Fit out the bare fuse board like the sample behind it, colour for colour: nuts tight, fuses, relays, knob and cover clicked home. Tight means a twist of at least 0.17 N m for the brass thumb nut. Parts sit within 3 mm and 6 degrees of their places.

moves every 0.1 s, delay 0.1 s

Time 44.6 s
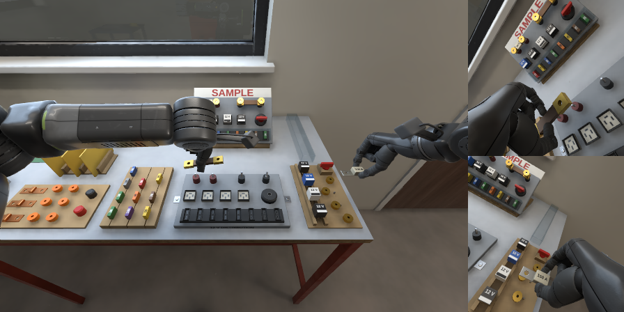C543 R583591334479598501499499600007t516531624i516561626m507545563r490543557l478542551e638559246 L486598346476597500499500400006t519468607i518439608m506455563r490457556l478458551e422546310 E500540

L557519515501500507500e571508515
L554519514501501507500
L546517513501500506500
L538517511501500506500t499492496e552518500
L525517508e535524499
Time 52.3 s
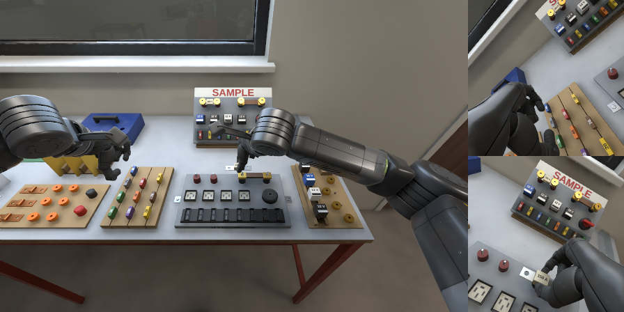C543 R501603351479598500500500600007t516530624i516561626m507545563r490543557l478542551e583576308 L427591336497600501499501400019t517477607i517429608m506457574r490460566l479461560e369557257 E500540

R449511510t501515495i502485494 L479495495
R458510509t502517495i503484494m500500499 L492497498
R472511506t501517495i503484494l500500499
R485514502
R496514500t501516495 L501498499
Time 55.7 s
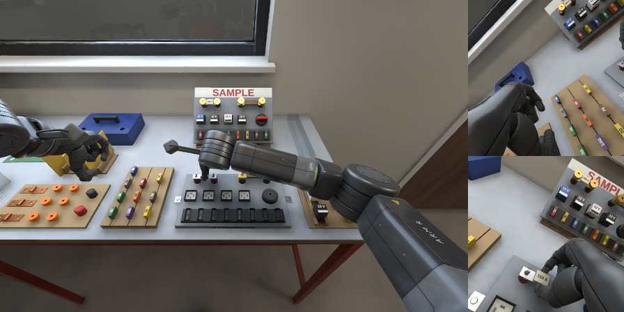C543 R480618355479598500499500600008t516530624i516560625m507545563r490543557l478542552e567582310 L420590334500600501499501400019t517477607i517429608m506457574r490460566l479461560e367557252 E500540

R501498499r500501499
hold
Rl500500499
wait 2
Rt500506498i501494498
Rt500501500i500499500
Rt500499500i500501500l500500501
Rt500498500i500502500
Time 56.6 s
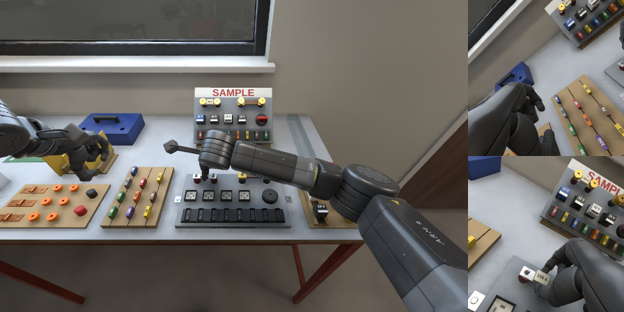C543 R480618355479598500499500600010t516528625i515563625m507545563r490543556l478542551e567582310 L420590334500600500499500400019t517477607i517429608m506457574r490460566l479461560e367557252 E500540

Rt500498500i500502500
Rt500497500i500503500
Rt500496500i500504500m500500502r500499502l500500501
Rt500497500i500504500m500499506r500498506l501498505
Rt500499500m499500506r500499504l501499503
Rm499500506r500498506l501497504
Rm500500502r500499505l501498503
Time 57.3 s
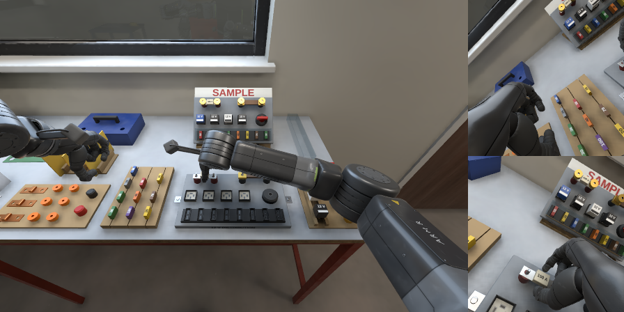C543 R480618355479598500499500600016t516525625i515568626m506544569r490542561l478540555e567582309 L420590334500600500499500400019t517477607i517429608m506457574r490460566l479461560e367557252 E500540

Rm500500502r500498503
R502493499m500500502r500500502l500500502
R503482499
R513474498501499500500t499498500i499503500m500500502
R531477495501497498500l500501501
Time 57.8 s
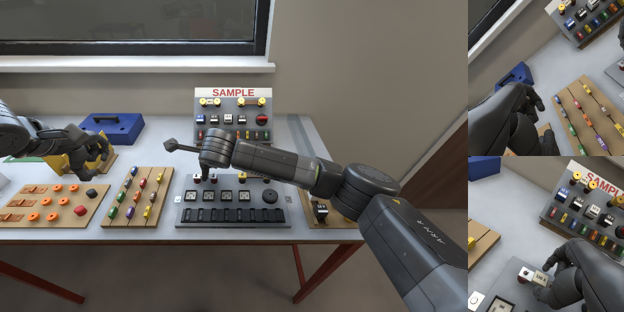C543 R480614355479598500499500600016t516525625i515568626m506544572r490540565l479538559e568580310 L420590334500600500499500400019t517477607i517429608m506457574r490460566l479461560e367557252 E500540

R549484493501495497500m500500502r500500501
R558490492500494496500m500499501e552492489
R560494493500494496500e554492485
R560496493500494496500e553493481
R560498493500493496500e553496476
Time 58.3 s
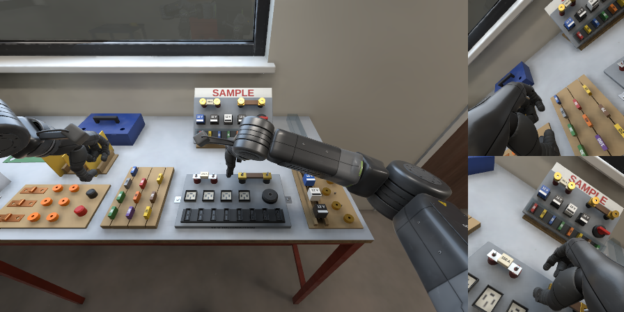C543 R504608352484599500491499600019t515523625i515571626m506543574r490540566l478539559e591577304 L420590334500600501499501400019t517477607i517429608m506457574r490460566l479461560e367557252 E500540

R560499493500493496500e551495472
R560500493501494496500e551494468
R561500491501494497500e548492465
R562499491501494497500
R563497492500494496500
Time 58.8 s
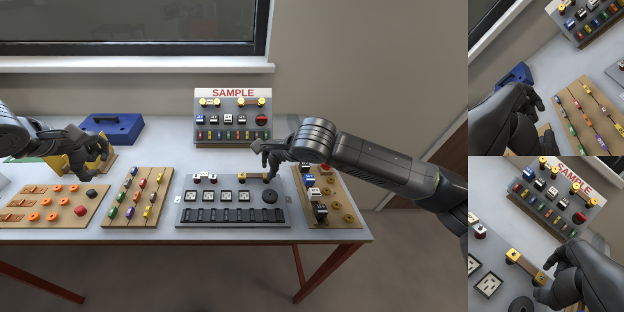C543 R533608349490600500480498598019t515523625i515571626m506543574r490540566l478539559e615574288 L419590334500600500499500400019t517477607i517429608m506457574r490460566l479461560e367557252 E500540

R562498493500494496500
R561499492500494496500
R560502491500494496500
R560502492501494496500
R553507494501495497500
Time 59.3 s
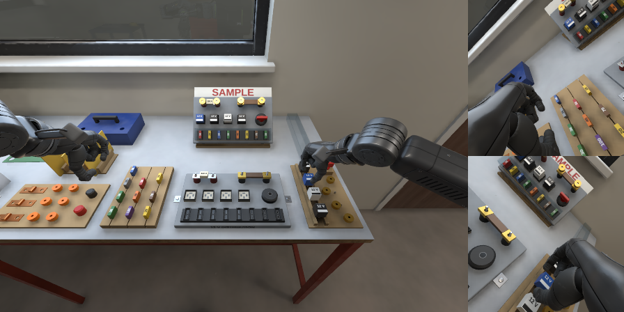C543 R562608345497600500470499596019t515523625i515571626m506543574r490540566l478539559e631568268 L419589334500600501499501400019t517477607i517429608m506457574r490460566l479461560e367557252 E500540

R538514497500496498500
R520522499
R507526500
R501524500e500501499
R499517500e500501500
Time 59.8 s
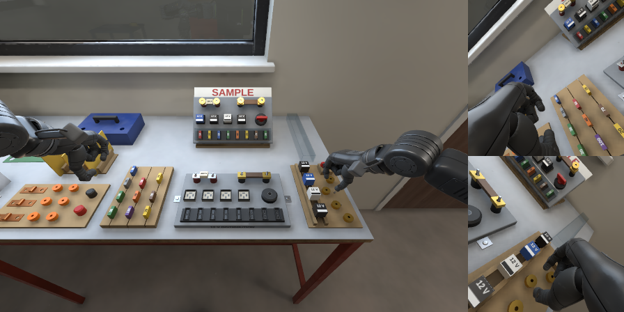C543 R575617344499600500466500594019t515523625i515571626m506543574r490540566l478539559e634568260 L419589334500600501499501400019t517477607i517429608m506457574r490460566l479461560e367557252 E500540

R499509500
R499505499
hold
hold
hold
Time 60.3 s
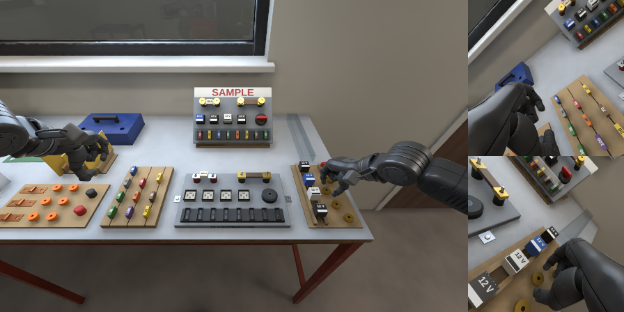C543 R575621344499600500466500594019t515523625i515571626m506543574r490540566l478539559e634569260 L419589334500600501499501400019t517477607i517429608m506457574r490460566l479461560e367557252 E500540

hold
hold
R500499501
R499500501
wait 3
R499503498
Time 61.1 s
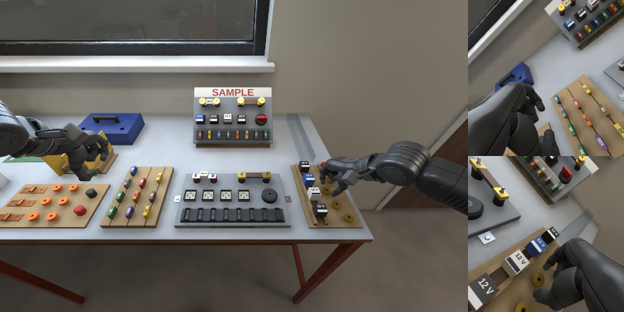C543 R575621344499600500466500594019t515523625i515571626m506543574r490540566l478539559e634569261 L419589334500600501499501400019t517477607i517429608m506457574r490460566l479461560e367557252 E500540

R498507498
R498509498
R499508500
R500505500
hold
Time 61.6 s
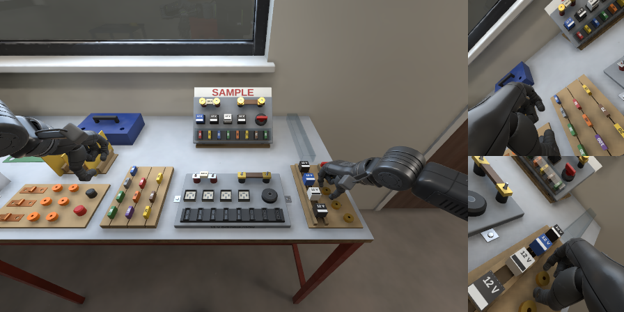C543 R574624344499600500466500594019t515523625i515571626m506543574r490540566l478539559e634570261 L419589334500600501499501400019t517477607i517429608m506457574r490460566l479461560e367557252 E500540

hold
Rt500505500i500496500
Rt500508500i500494500
R501499499i500494500
Rt500506499i500493499
Ri500496499
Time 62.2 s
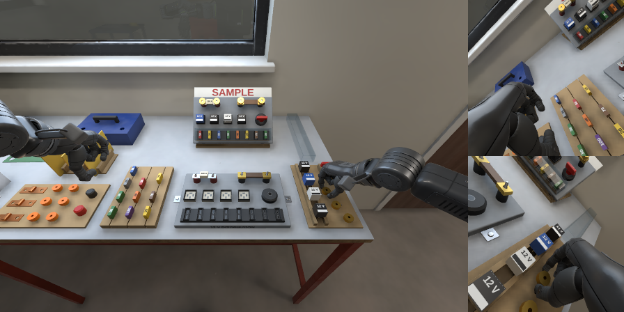C543 R574625344499600500466500594010t515530625i515566626m506543574r490540566l478539559e634570261 L419589334500600501499501400019t517477607i517429608m506457574r490460566l479461560e367557252 E500540

Rt501510497i502490497m500500499r500500498l500500499
Rt502516495i503485495m500500497r500500497l501500497
Rt502518494i503483494
Rm500500497r500500497l501501497
R500499500m500500497r500500497l501500498
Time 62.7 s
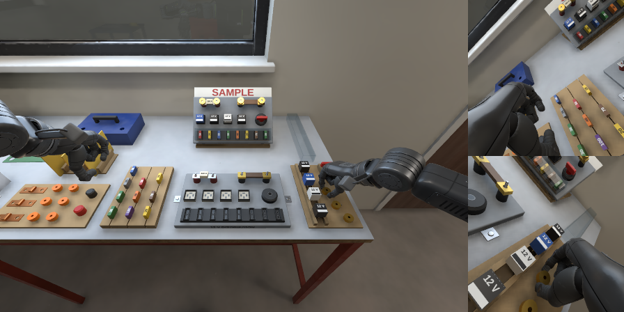C543 R574625343499600500466500594007t515532624i516564625m507543571r491540563l479539557e634570261 L419589334500600501499501400019t517477607i517429608m506457574r490460566l479461560e367557252 E500540

R500497501m500500497l500500498
R501490501m500500497r499500497l500500498
R501480500
R498465501m500500497r500500497l500501498
R491456502
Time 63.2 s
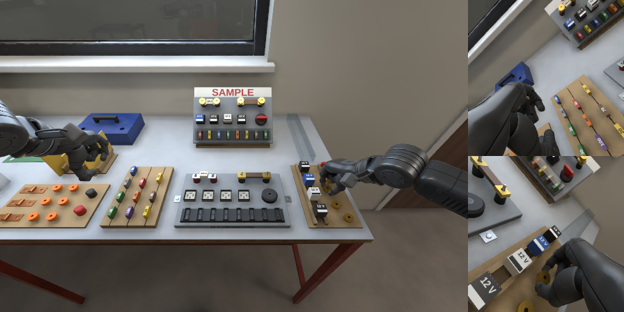C543 R574620344499600500466500594007t515532624i516564625m507543567r490540559l479540554e634568261 L419589334500600500499500400019t517477607i517429608m506457574r490460566l479461560e367557252 E500540

R471462505500499500500m500500497r500501498l500501498
R451478506
R437492507500498500500e473509547
R435497507m500501499r500501499l500501499e468510548
R436500506e465508546
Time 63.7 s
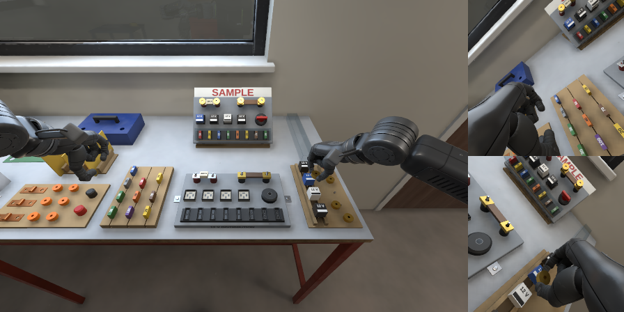C543 R555608346499600500465500594007t515532624i515564625m507543564r490541557l478541552e625570278 L419590334500600501499501400019t517477607i517429608m506457574r490460566l479461560e367557252 E500540

R438500506500499500500
R439499506m500501499r499501499
R438498505501498500500
R438498505
R439499506e449501534
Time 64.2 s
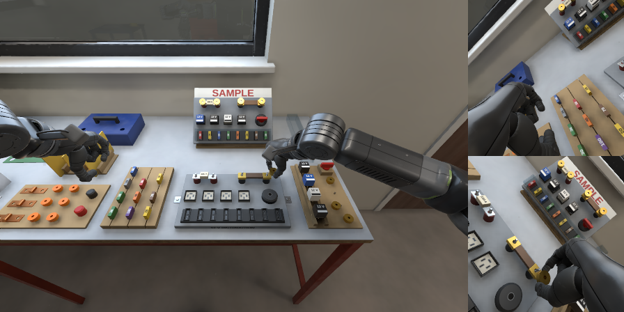C543 R525608350500600500463500593008t515532624i515564625m507545562r490542556l478542551e604574298 L419590334500600500499500400019t517477607i517429608m506457574r490460566l479461560e367557252 E500540

R439498507500499500500
R438498507500498500500
R436498506
R437499504
R437499503501499501500e441496514
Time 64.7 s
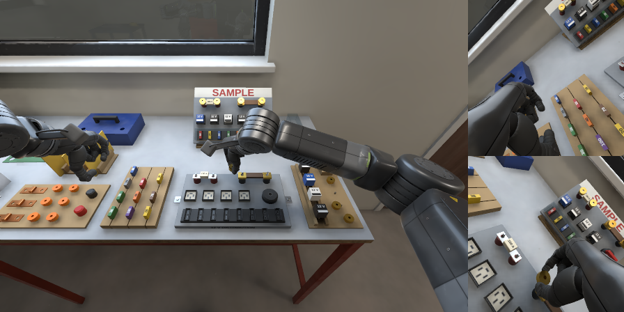C543 R495608353500600500461500592008t515532624i515564625m507545562r490542556l478542551e577574310 L419590334500600500499500400019t517477607i517429608m506457574r490460566l479461560e367557252 E500540

R441499502e444493510
R453503502501499500500e455497505
R469509501501499500500e469503501
R487512501
R498511500
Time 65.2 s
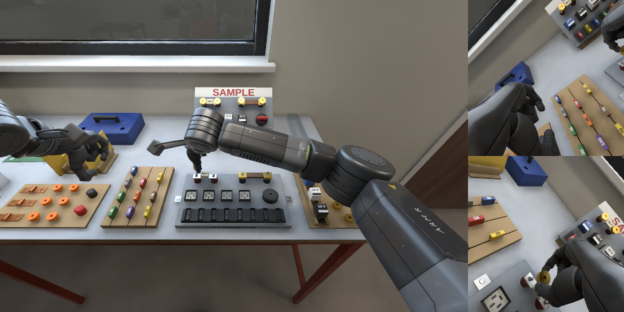C543 R472610354500600500459500591008t515532624i515564625m507545562r490542556l478542551e559573312 L420590334500600500499500400019t517477607i517429608m506457574r490460566l479461560e368557252 E500540

R502506500
R502502499500500501500
hold
hold
hold
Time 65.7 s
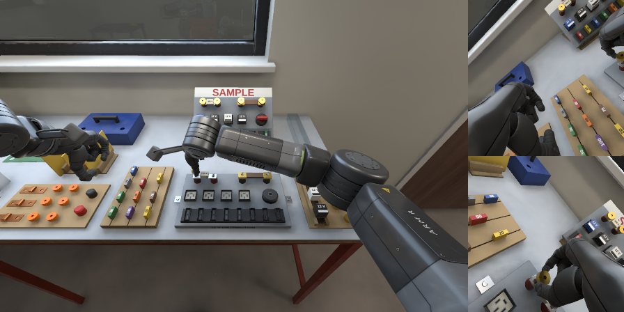C543 R472613355500600500459500591008t515532624i515564625m507545562r490542556l478542551e559575312 L420590334500600500499500400019t517477607i517429608m506457574r490460566l479461560e367557252 E500540

hold
hold
R502498499
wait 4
R501499497
R501500496
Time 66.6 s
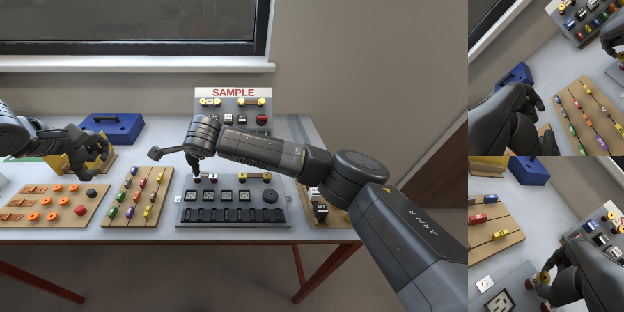C543 R472613355500600500459500591008t515532624i515564625m507545562r490542556l478542551e559575312 L420590334500600500499500400019t517477607i517429608m506457574r490460566l479461560e367557252 E500540

R501501497
R501502499
R500502499
R500502498
R501502497
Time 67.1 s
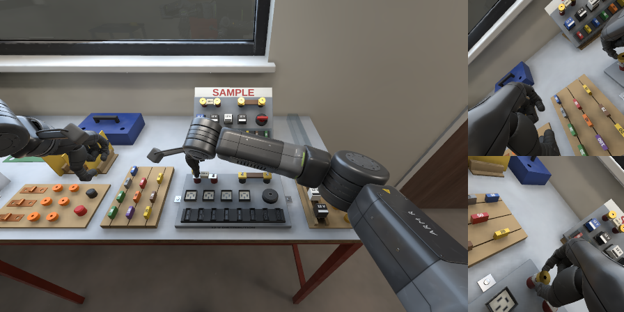C543 R472614354500600500459500591008t515532624i515564625m507545562r490542556l478542551e559576312 L420590334500600500499500400019t517477607i517429608m506457574r490460566l479461560e367557252 E500540

hold
R502502499
R503502500
R502502500
R501500500
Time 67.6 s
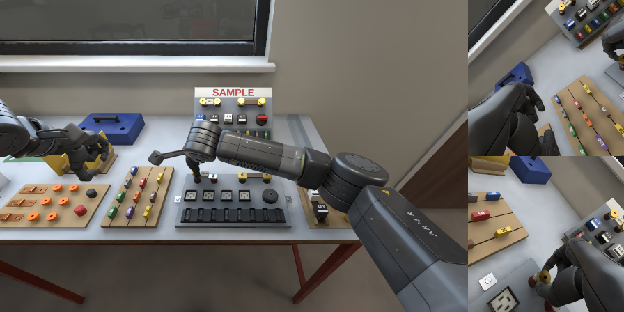C543 R472615354499600500459500591008t515532624i515565625m507545562r490542556l478542551e560576311 L420590334500600500499500400019t517477607i517429608m506457574r490460566l479461560e367557252 E500540

R500501499
R501501499500503500500
R501501499500516500500
R501501499500531500500
R500501498500541500500
